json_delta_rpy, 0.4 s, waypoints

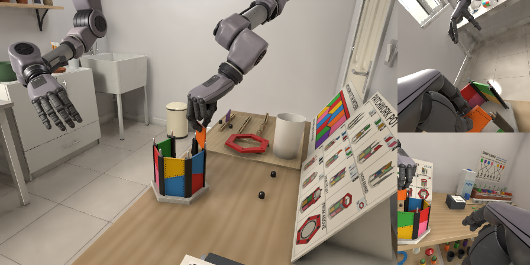R 349 12 182, -16 43 -89, 63 73 24, 96, tips 15 -12 123, 26 105 124, 5 106 125, -16 106 122, -40 102 103. L 236 331 178, 4 -3 -100, -66 75 -5, 0, tips 15 -40 124, 21 -54 125, 5 -53 126, -12 -43 56, -28 -41 51. Base. Camera 821 567 426, -85 -35 -39, -39 92 2

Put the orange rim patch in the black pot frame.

{"right": {"position": {"x": 0.0, "y": 0.1, "z": 0.0}, "thumb": {"thumb_x": -0.1, "thumb_y": 0.1, "thumb_z": 0.0}, "index": {"index_x": 0.0, "index_y": -0.1, "index_z": 0.0}, "middle": {"middle_x": 0.0, "middle_y": -0.1, "middle_z": 0.0}, "ring": {"ring_x": 0.0, "ring_y": -0.1, "ring_z": 0.0}}, "left": {"position": {"x": -1.0, "y": -0.2, "z": -6.7}, "thumb": {"thumb_x": 2.1, "thumb_y": -16.3, "thumb_z": -6.4}, "index": {"index_x": -1.0, "index_y": 8.0, "index_z": -3.2}, "middle": {"middle_x": 0.0, "middle_y": 7.4, "middle_z": -3.5}, "ring": {"ring_x": 0.1, "ring_y": -0.1, "ring_z": 0.0}, "little": {"little_x": 0.2, "little_y": -0.1, "little_z": 0.0}}, "base": {"forward": -0.2, "left": 0.0, "turn_left": 0.0}}
